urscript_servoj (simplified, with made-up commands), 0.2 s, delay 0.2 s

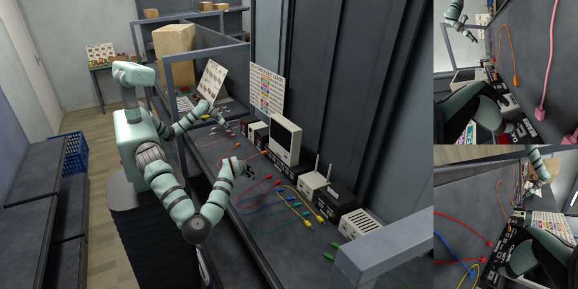R joints 14 68 -16 131 71 -57 -23, 436 -257 118, 67 -18 -72, 25 97 0, 14, tips 13 21 104, 13 58 106, 6 36 62. L joints 25 26 9 96 90 -94 -68, 545 274 79, 71 0 -71, 0 100 0, 17, tips 13 -18 104, 13 -60 105, 5 -37 62. Torso joints 387. Base. Camera -10 -1087 882, 27 80 -53, 93 -36 -7
right: servoj([0.2459, 1.1916, -0.2760, 2.2778, 1.2376, -0.9984, -0.3985])
right: rq_move(210)
right: set_thumb([0.013, 0.021, 0.104])
right: set_index([0.013, 0.058, 0.106])
right: set_middle([0.006, 0.036, 0.062])
left: servoj([0.4400, 0.4615, 0.1555, 1.6696, 1.5750, -1.6456, -1.1878])
left: rq_move(200)
left: set_thumb([0.013, -0.018, 0.104])
left: set_index([0.013, -0.060, 0.105])
left: set_middle([0.005, -0.037, 0.062])
set_torso([0.387])
set_base([0.000, 0.000, 0.0000])

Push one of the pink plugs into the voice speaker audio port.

right: set_thumb([0.013, 0.020, 0.104])
right: set_index([0.013, 0.058, 0.105])
right: set_middle([0.005, 0.037, 0.062])
left: servoj([0.4399, 0.4327, 0.1616, 1.6530, 1.4588, -1.5808, -1.1736])
left: rq_move(199)
left: set_thumb([0.013, -0.018, 0.105])
left: set_index([0.013, -0.060, 0.106])
set_base([0.000, 0.000, 0.0001])
